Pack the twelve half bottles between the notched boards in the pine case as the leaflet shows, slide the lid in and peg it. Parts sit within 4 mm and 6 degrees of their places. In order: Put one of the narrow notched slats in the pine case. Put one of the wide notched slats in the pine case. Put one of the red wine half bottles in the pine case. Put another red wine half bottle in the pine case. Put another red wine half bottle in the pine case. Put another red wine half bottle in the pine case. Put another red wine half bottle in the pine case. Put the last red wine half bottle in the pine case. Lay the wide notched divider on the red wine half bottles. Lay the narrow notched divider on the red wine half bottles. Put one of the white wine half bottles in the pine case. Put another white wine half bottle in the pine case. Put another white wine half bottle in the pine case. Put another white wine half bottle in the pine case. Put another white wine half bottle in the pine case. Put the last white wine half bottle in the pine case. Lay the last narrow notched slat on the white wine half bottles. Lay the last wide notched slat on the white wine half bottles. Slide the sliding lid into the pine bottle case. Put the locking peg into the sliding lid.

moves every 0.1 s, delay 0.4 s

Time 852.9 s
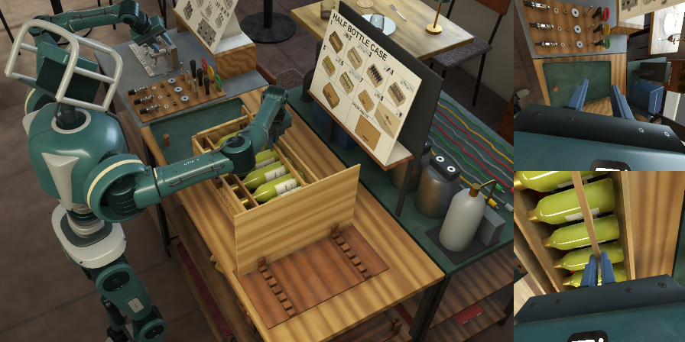C546 R509819590497600507587500550008e484757518 L414774672535584542589456513040e322747654

R499512500
R499514501499500499500
R499517501
R499517500
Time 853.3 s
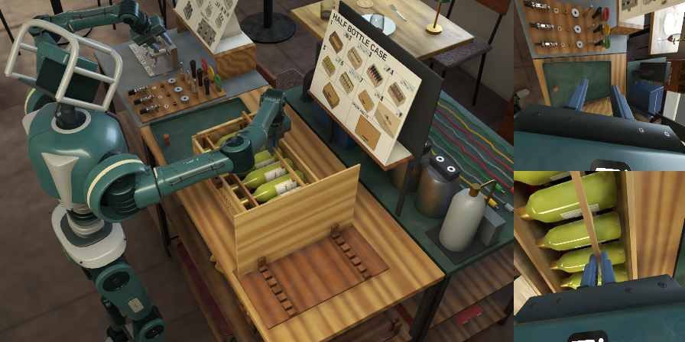C546 R509824589499600502587500550008e483760520 L414774672535584542589456513040e322747654

R499517499
R499514500
R499509500
R499504500
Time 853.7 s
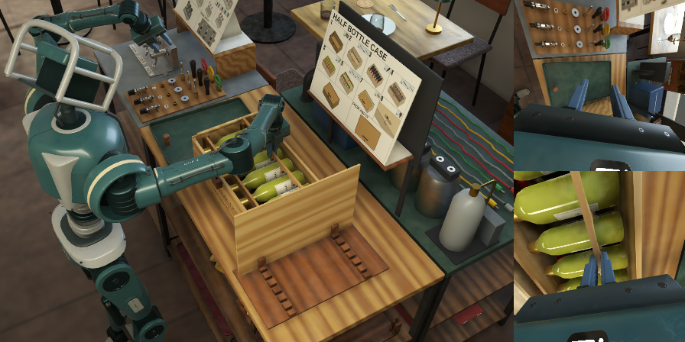C546 R509830590500600501587499550008e483762521 L414774672535584542589456513040e322747654

hold
hold
R499502500500500500517
hold
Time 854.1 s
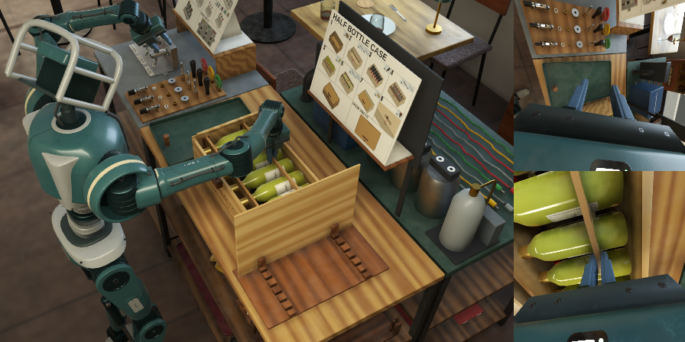C546 R509835590500600501587499550008e483765522 L414774672535584542589456513040e322747654

hold
hold
hold
hold
R501496500
